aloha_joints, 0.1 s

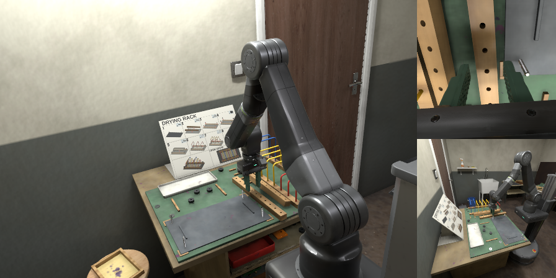R joints -1 43 95 -1 41 -1, 520 -61 58, 0 -1 -100, -4 100 -1, 40. Torso joints 459. Base. Camera -362 469 690, 86 -35 -37, -41 -91 -10
[-0.014, 0.759, 1.665, -0.016, 0.720, -0.018, 0.36, 0.459, 0.000, 0.000, 0.000]

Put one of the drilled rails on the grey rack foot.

[-0.016, 0.801, 1.678, -0.031, 0.661, 0.004, 0.36, 0.459, 0.000, 0.000, 0.000]
